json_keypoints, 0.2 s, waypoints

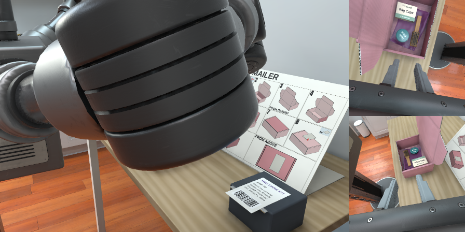R 407 -246 252, 0 79 -62, 100 0 0, 40. L 427 165 214, 3 -31 -95, -100 -7 -1, 33. Base. Camera 112 -765 425, 42 84 -34, 89 -45 0
{"right": {"points": [406.4, -340.3, 326.1, 376.7, -245.7, 252.2, 436.4, -245.7, 252.3]}, "left": {"points": [424.3, 202.1, 328.1, 401.2, 163.1, 213.9, 453.8, 166.7, 214.2]}, "base": [0.0, 0.0, 0.000]}

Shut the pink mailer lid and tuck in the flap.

{"right": {"points": [406.5, -340.3, 326.0, 376.9, -245.7, 252.0, 436.6, -245.7, 252.2]}, "left": {"points": [442.9, 228.9, 339.6, 418.4, 181.4, 228.6, 474.0, 185.3, 228.7]}}
